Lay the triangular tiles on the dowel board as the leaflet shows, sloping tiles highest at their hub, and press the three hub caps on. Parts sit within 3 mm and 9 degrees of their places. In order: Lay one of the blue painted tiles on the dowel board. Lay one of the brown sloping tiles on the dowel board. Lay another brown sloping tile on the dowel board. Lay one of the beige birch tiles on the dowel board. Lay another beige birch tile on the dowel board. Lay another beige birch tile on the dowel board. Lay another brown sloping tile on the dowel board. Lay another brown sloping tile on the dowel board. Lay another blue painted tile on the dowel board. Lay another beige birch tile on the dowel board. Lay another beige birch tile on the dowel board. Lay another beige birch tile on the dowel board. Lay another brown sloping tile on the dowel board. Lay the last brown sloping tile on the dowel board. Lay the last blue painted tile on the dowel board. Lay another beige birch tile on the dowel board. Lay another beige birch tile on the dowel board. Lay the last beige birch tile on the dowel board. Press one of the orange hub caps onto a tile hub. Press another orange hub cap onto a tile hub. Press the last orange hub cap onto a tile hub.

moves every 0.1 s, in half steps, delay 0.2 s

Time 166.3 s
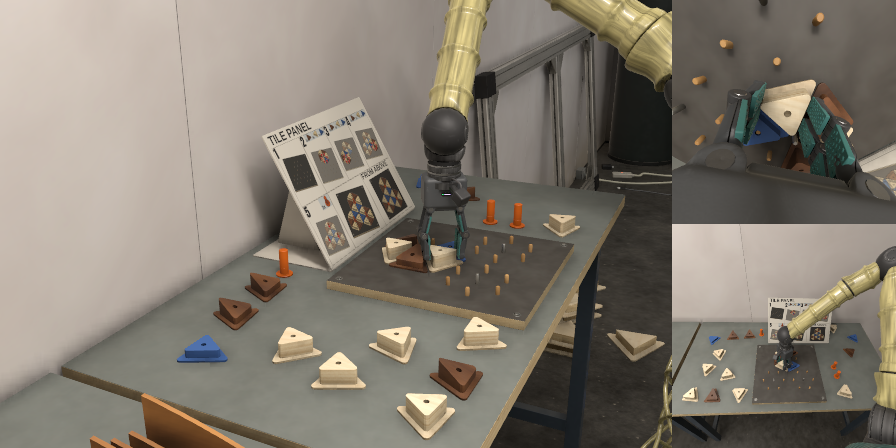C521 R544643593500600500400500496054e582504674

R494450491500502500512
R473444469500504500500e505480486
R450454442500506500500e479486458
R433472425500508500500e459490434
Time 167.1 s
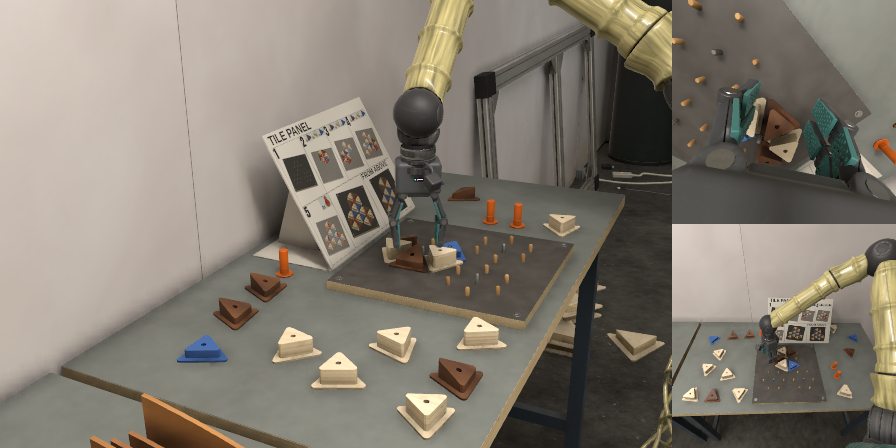C521 R527630574500600500400500504066e574500657

R428502419499506502500e455514422
R428502422499508502500e458520421
R428502422499508502500e461524423
R428500419499508502500e464524423
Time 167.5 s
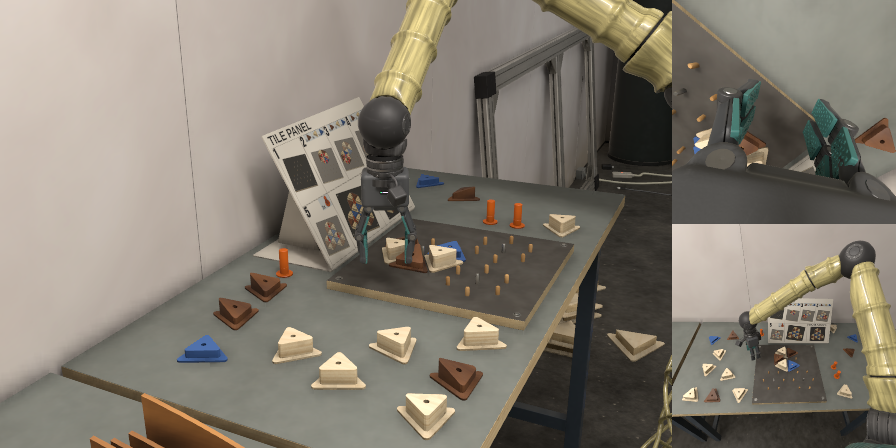C521 R511630556500600501400500509066e564503638

R426500421499508502500e465528421
R426502421499506502500e468532421
R428504422499506502500e469536419
R428508422499508502500e470542418
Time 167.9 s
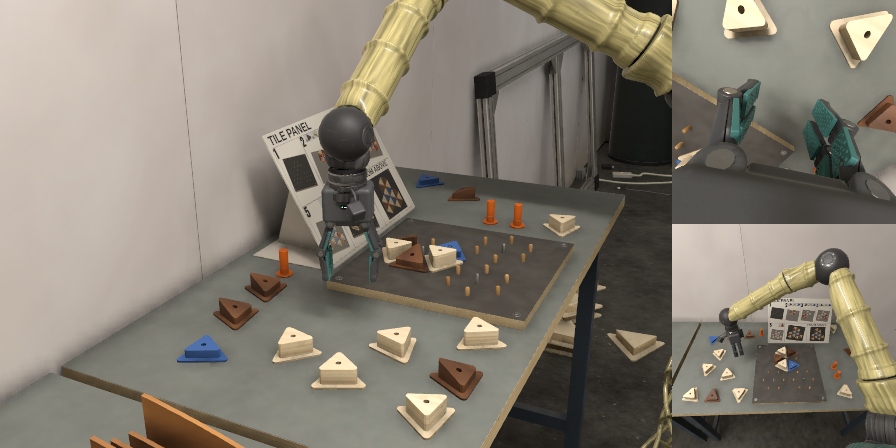C521 R495630538501600500401501514066e556510620

R431516424500508503500e472548419
R439532434500506503500
R451542448498506503500
R470544469
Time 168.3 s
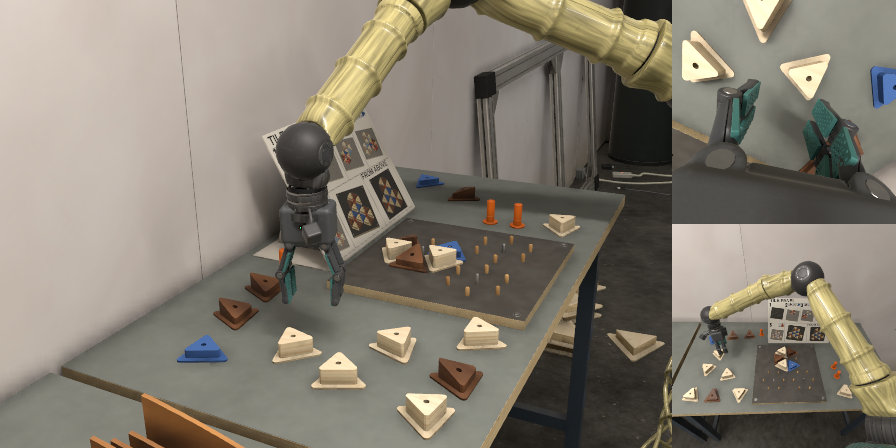C521 R480633522501600501402501519066e549520603

R486536488500502503500
R494520498
R497506500
hold
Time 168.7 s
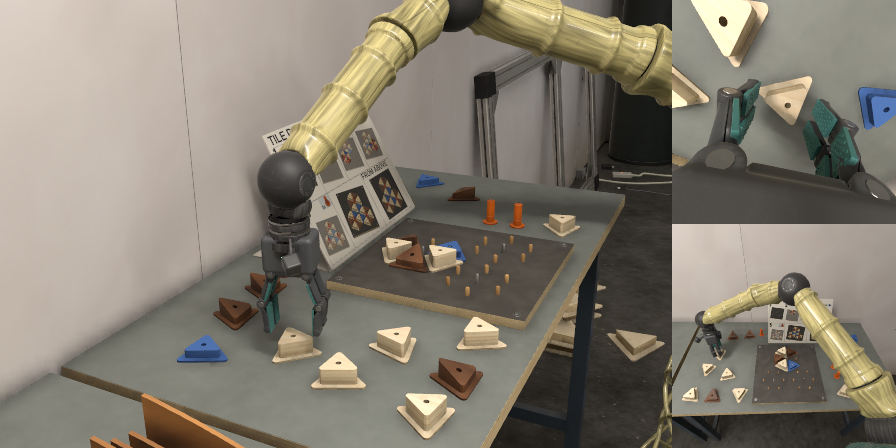C521 R476641517500600500402500521066e547527596

hold
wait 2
R502500501
hold
R500498503
